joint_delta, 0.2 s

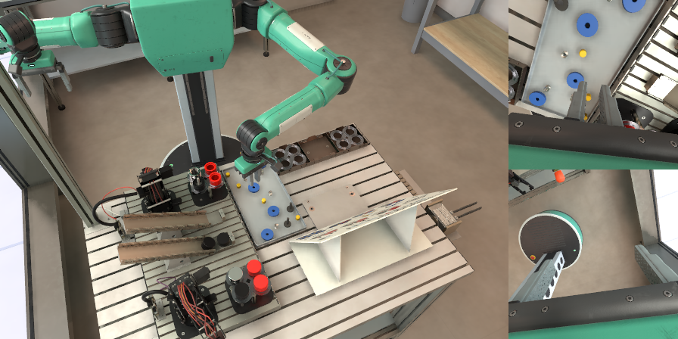R joints 110 98 -76 134 -67 116 -139, 295 -449 1169, -1 -1 -100, 0 -100 1, 110. L joints 79 32 -86 95 -99 89 -91, 604 127 937, 0 0 -100, 45 -89 0, 18. Torso joints 660. Base. Camera 1331 -14 1926, -61 12 -78, 21 98 -1

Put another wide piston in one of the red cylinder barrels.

L488532497464493479434500 B500500500
